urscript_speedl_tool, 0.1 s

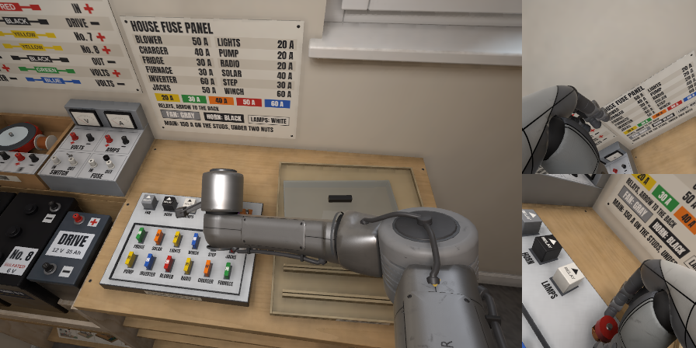R -123 654 447, 1 100 0, -25 0 97, 18, tips 15 27 134, 17 75 136, 7 48 78, -11 44 71. L -246 91 437, 0 100 0, -2 0 -100, 104, tips 9 10 133, 25 -112 135, 7 -113 135, -11 -113 131. Base. Camera 711, -2 76 65, 100 3 0

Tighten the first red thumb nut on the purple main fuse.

speedl(in_tool([0.006, -0.001, 0.001, 0.01, -0.03, -0.11]), a=5) # right
rq_move(211) # right
set_thumb([0.000, 0.000, 0.000]) # right
set_index([0.000, 0.000, 0.000]) # right
set_middle([0.000, 0.000, 0.000]) # right
set_ring([0.000, 0.000, 0.000]) # right
speedl(in_tool([0.000, 0.000, 0.000, 0.00, 0.00, 0.00]), a=5) # left
rq_move(0) # left
set_thumb([0.000, 0.000, 0.000]) # left
set_index([0.000, 0.000, 0.000]) # left
set_middle([0.000, 0.000, 0.000]) # left
set_ring([0.000, 0.000, 0.000]) # left
set_base([0.000, 0.000, 0.00])
